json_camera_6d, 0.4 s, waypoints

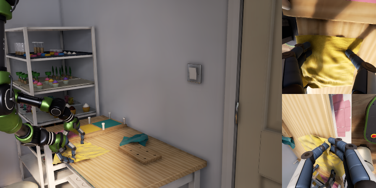R -334 309 1342, 41 75 52, -75 60 -28, 0, tips 0 -6 147, 12 6 147, -12 5 149. L -372 277 1533, 2 98 20, 78 -14 61, 90, tips 0 53 146, 12 -55 147, -12 -53 147. Base. Camera 1383, -3 -98 -21
{"right": {"position": [-0.334, 0.309, 1.342], "rotation": [0.524, 0.271, -0.808, -0.748, 0.601, -0.283], "gripper": 0.000, "thumb": [0.000, -0.006, 0.147], "index": [0.012, 0.006, 0.147], "middle": [-0.012, 0.005, 0.149]}, "left": {"position": [-0.372, 0.277, 1.533], "rotation": [-0.626, -0.147, 0.766, 0.780, -0.144, 0.609], "gripper": 0.090, "thumb": [0.000, 0.053, 0.146], "index": [0.012, -0.055, 0.147], "middle": [-0.012, -0.053, 0.147]}, "base": [0.000, 0.000, 0.000]}

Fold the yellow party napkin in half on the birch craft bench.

{"right": {"position": [-0.333, 0.310, 1.342], "rotation": [0.528, 0.272, -0.805, -0.746, 0.601, -0.286], "gripper": 0.000, "thumb": [0.000, 0.007, 0.141], "index": [0.012, -0.002, 0.144], "middle": [-0.012, -0.007, 0.144]}, "left": {"position": [-0.361, 0.276, 1.540], "rotation": [-0.631, -0.149, 0.761, 0.776, -0.139, 0.616], "gripper": 0.089, "thumb": [0.000, 0.053, 0.145], "index": [0.012, -0.053, 0.147], "middle": [-0.012, -0.053, 0.147]}, "base": [0.000, 0.000, 0.000]}
